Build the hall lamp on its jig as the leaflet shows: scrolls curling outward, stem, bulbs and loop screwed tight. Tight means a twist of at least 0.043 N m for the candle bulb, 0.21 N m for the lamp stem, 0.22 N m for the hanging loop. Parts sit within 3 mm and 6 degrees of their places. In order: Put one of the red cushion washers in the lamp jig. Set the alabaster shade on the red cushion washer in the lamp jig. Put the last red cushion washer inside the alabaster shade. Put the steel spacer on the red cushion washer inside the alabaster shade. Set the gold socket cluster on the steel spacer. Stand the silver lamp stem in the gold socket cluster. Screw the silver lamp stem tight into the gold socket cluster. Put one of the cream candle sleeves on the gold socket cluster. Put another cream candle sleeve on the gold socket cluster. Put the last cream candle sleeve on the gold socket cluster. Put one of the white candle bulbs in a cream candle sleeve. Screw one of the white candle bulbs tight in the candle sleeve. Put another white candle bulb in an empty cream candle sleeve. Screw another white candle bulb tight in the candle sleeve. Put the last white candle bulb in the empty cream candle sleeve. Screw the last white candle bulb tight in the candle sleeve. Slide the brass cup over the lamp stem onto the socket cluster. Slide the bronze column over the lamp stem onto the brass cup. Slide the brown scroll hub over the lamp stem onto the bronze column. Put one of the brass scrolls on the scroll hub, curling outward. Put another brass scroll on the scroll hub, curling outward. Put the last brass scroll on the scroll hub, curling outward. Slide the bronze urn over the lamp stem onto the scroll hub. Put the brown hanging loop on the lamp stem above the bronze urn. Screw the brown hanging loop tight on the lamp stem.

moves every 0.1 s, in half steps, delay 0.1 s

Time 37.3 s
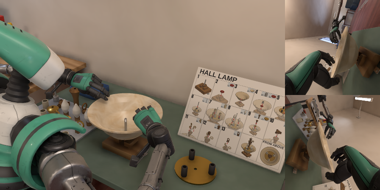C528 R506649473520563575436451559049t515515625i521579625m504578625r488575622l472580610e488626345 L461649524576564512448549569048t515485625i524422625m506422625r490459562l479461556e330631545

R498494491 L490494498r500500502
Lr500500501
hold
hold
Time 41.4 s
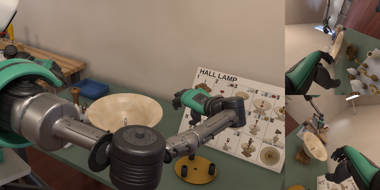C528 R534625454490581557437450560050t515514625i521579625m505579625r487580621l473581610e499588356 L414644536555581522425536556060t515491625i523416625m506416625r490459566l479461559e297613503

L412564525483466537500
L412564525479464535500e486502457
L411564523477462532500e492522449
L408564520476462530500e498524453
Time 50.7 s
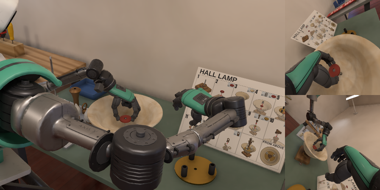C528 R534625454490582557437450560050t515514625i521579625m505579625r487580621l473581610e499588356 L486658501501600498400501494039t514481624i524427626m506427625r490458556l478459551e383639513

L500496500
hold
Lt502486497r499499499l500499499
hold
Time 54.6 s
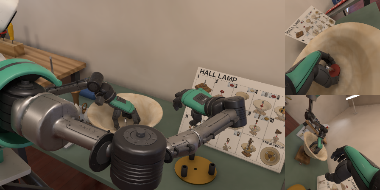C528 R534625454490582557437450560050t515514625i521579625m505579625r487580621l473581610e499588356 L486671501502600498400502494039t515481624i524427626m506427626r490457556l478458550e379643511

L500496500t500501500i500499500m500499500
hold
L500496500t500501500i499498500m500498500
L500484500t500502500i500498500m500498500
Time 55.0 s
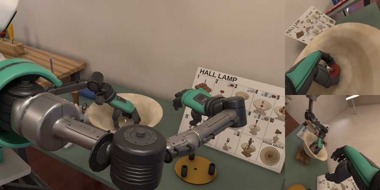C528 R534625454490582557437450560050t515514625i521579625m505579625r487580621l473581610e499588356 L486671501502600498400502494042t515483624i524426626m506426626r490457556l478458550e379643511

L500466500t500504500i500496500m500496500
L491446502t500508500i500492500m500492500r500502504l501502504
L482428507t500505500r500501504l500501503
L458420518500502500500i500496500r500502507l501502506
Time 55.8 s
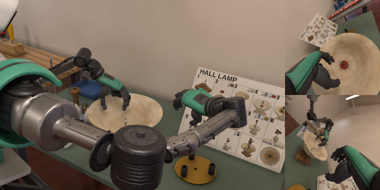C528 R534625454490581557437450560050t515514625i521579625m505579625r487580621l473581610e499588356 L472648507502600498400502497057t515489624i524417626m506417626r490459563l478461556e373638519

L387482545500510503500r500500502
L389498544500510503500l501500502
L390514543500510503500r500501501
L392534536500512503500
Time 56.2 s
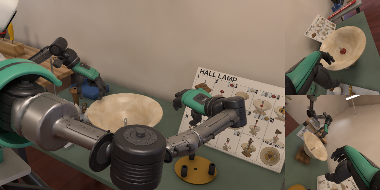C528 R534625454490581557437450560050t515514625i521579625m505579625r487580621l473581610e499588356 L449644516502600499400502503058t515489624i524417626m506417626r490459565l478461558e350636524

L395550529500512503500
L399562525501512502500
L402568522501510502500e387456455
L403574517500510503500e402460446
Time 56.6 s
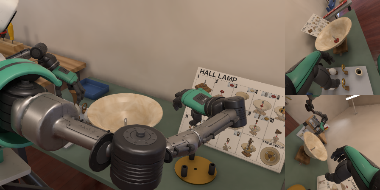C528 R534625454490581557437450560050t515514625i521579625m505579625r487580621l473581610e499588356 L426653523501600499401501512058t515489624i524417626m506417626r490460566l479461559e322629519

L401576511500508503500e414468436
L407572509501506502500e432482429
L417566508501506502500
L434552507
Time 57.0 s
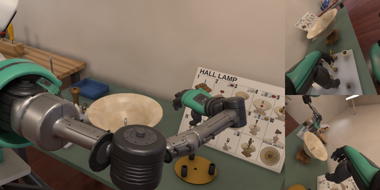C528 R534626454490582557437450560050t515514625i521579625m504579625r487580621l473581610e499588356 L406669526501600500402501518058t515489624i524417626m506417626r490460566l479461559e303622506

L453538505500502503500
L474520503
L490508500
hold
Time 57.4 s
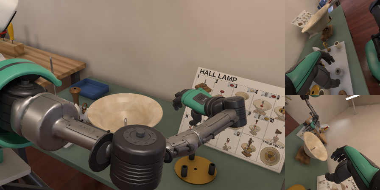C528 R534625454490582557437450560050t515514625i521579625m505579625r487580621l473581610e499588356 L395677527501600500402501520058t515489624i524417626m506417626r490460566l479461559e298622497

hold
hold
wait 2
L502500499
hold
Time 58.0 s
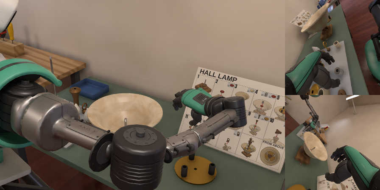C528 R534625454490582557437450560050t515514625i521579625m505579625r487580621l473581610e499588356 L395677527500600500402500520058t515489624i524417626m506417626r490460566l479461559e298622497

hold
L502512499t500499500i500501500m500502500
L502526496t500495500i500505500m500505500
L500532497m500505500
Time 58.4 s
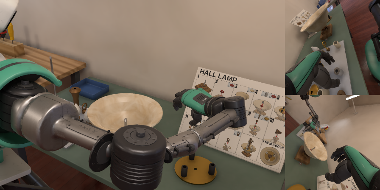C528 R534625454490582557437450560050t515514625i521579625m505579625r487580621l473581610e499588356 L395679527500600500402500520056t515489624i524418626m506418626r490460566l479461559e298622497

L500530500t500495500i500505500m500506500
L502518499t500496500i500504500
Li500502500m500502499
L500500500t501492499i499504499m500504498r500500498l500500498
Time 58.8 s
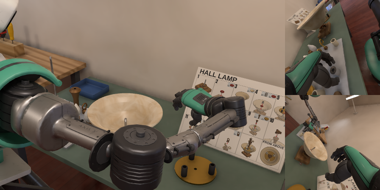C528 R534625454490582557437450560050t515514625i521579625m504579625r487580621l473581610e499588356 L396684527500600500402500520044t515483624i524424626m506424626r490460566l479461559e299623497

Lt500499500i500501500m500501500r500500501l500501500
Lr500500501l500500501
Lm500498501
L500498500t500496500i500505500m500505500
hold
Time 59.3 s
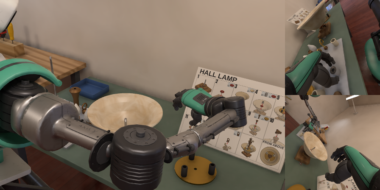C528 R534625454490582557437450560050t515514625i521579625m504579625r487580621l473581610e499588356 L396684527500600500402500520041t515481624i524425626m506425625r490460566l478461560e299623497

L499498498t500495500i500506500
Lt500496500i500505500m500505500
Lt500496500i500505500m500505500
Lt500496500i500506500m500505500
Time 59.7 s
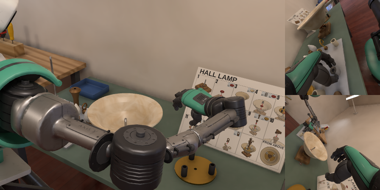C528 R534625454490582557437450560050t515514625i521579625m505579625r487580621l473581610e499588356 L395684527500600500402500520028t515476624i524432626m506432625r490460566l478461560e299623496

Lt500495500i500506500m500505500
Lt500495500i500506500m500505500
Lt500501500i500501500m500505500
Lt500498499i499503499m500501499
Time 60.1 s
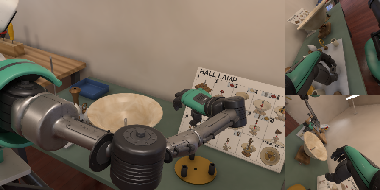C528 R534625454490582557437450560050t515514625i521579625m505579625r487580621l473581610e499588356 L395684527500600500402500520020t515473625i524437626m506437626r490460566l478461560e299623496

Lt501491498i499505499m500502499r500500499l501500499
Lt501485496i499507498m500503498r500500497l501500497
L500498500t501485496m500505498
Lt501486496i499508497r500500497l501500497
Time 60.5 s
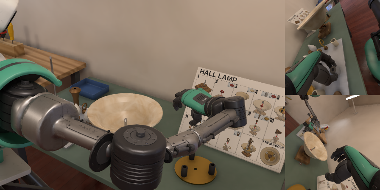C528 R534625454490582557437450560050t515514625i521579625m505579625r487580621l473581610e499588356 L395684527500600500402500520019t515472624i524438626m506438625r490460565l479461558e299623496

L500488500i498509497m500506497r500500497l501500497
L504470499
L521448501501498502500t502486497r500500497l500500498
L545430505501494502500t502485496m500506498r500500497l500500498
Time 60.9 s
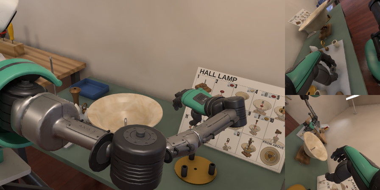C528 R534625454490582557437450560050t515514625i521579625m505579625r487580621l473581610e499588356 L396680527500600500402500520018t515472624i524438626m506438625r490460561l479461555e299623497

L568422501500492500500l500500498
L584420496499492498500r500499497l500499498
L594422488500494500500e568506581
L595424484500492500500e585524570
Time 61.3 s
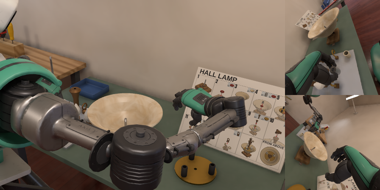C528 R534625454490582557437450560050t515514625i521579625m505579625r487580621l473581610e499588356 L411663526499600500401499514018t515471624i524438626m506438625r490460558l479460553e306622509

L600426481499492498500r500499499l500499499e605542556
L607432473500492497500e625550546
L610438470500492497500e635544537
L608446469500492497500r500499499l500499499e639530526
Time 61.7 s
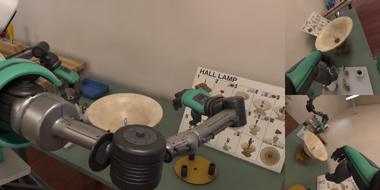C528 R534625454490582557437450560050t515514625i521579625m505579625r487580621l473581610e499588356 L433649521499600500400499509018t515471624i524438626m506438625r490459557l478459551e328629522

L599454469502494499500
L584464470502494499500
L583474472500494497500
L594480467500494497500
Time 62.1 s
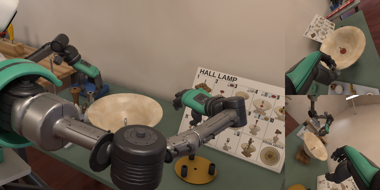C528 R534625454490582557437450560050t515514625i521579625m505579625r487580621l473581610e499588356 L454640515499600500400499504018t515471624i524438626m506438625r490458556l478458551e355633527

L605490461500492500500
L608504456500492500500
L600522455500492497500
L583542459500492497500
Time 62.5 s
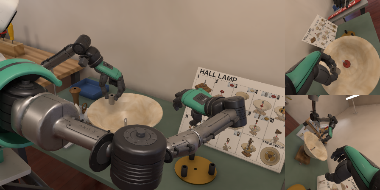C528 R535626454490582557437450560050t515514625i521579625m505579625r487580621l473581610e499588356 L476640506498600500400498498018t515471624i524438626m506438625r490458556l478458551e378632524

L556550470500494497500
L526548487500496497500
L506536498
L498518501
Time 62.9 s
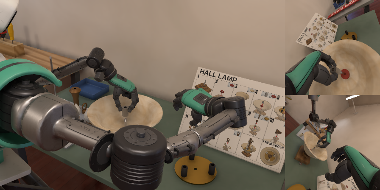C528 R534625454490582557437450560050t515514625i521579625m504579625r487580621l473581610e499588356 L486649501499600500400499494018t515471624i524438626m506438625r490458556l478458551e386634518

hold
hold
hold
L499502498497500497500
L499504498496500495500
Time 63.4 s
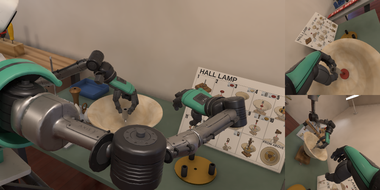C528 R534625454490582557437450560050t515514625i521579625m505579625r487580621l473581610e499588356 L486651501500600500400500494018t515471624i524438626m506438625r490458556l478458551e385635517

L500506500
L502508499
L502510499
L500508500
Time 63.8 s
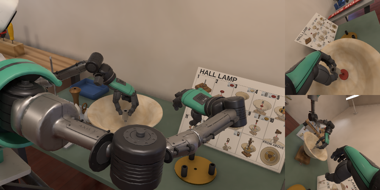C528 R534625454490582557437450560050t515514625i521579625m504579625r487580621l473581610e499588356 L486652501501600498400501494018t515471624i524438626m506438625r490458556l478458551e384636517

hold
L499500498
hold
hold
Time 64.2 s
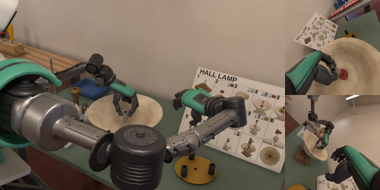C528 R534625454490582557437450560050t515514625i521579625m505579625r487580621l473581610e499588356 L486653501501600498400501494018t515471624i524438626m506438625r490458556l478458551e384636517

L500514500
L501528502
L501542502
L503546500
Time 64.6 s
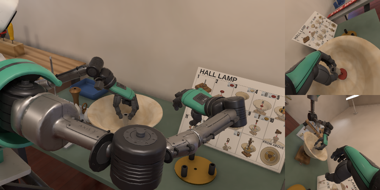C528 R534625454490582557437450560050t515514625i521579625m504579625r487580621l473581610e499588356 L486657501501600498400501494018t515471624i524438626m506439625r490458556l478458551e383637516

L502542499
L502530499
L502516499
hold
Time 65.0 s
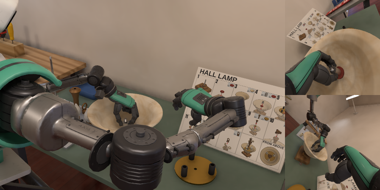C528 R534625454490582557437450560050t515514625i521579625m505579625r487580621l473581610e499588356 L486665501501600498400501494018t515472624i524438626m506439625r490458556l478458551e381639515

hold
hold
R503512507496504498500 L502498499t501492498i500504499m500503499
R507528518489508496500 Lt500499500i500500501m500501500
R511546530481514495500 L502496499t500501500i500499500m500499500
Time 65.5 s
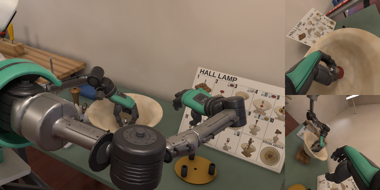C528 R535626454491582556438451561050t515514625i521579625m505579625r487580621l473581610e499588357 L486666501501600498400501494018t515472624i524438626m506439625r490458556l478458551e381640514

R517562540472520491500 L502494499t500501500i499498500m500498500
R522574549465526492500 L500482500t500501500i500497500m500497500
R523580556461530493500 L498466501t500502500i500497500m500497500
R521582558461532496500 L493446503502504496500t501507499i500490499m500491500r500500503l500502503
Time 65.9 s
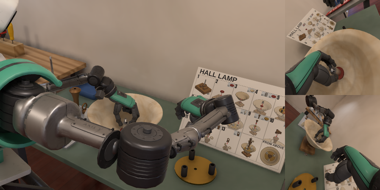C528 R538640462501592540446468577050t515514625i521579625m505579625r487580621l473581610e502590362 L487664501501600498400501494023t515475625i524436626m506437625r490458556l478458551e381639515

R521580558462532497500e524504571 L483432508505512493500t501506499i500492499r500501503l500501503
R525580557462534500500e524502586 L465432526510522487500t500503500r500502507l501502506
R530578556461536503500e521504602 L444438548512530483500m500497500l500500504
R527574553463534505500 L431448561511532478500t500499500l500500503
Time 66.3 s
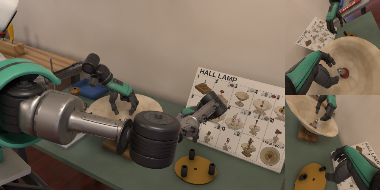C528 R544658473507599510466493594050t515514625i521579625m505579625r487580621l473581610e507592378 L483651503507600502400507503038t515481624i524428625m506428625r490459560l478460554e378636519

R525564547468530505500 L428454566510532477500t500499500r500500502l500500502
R518548532477522503500 L425458569510530477500r500500502
R509530518486516501500 L419460568508530478500r500500503l501501502
R503514507 L416462571507532477500
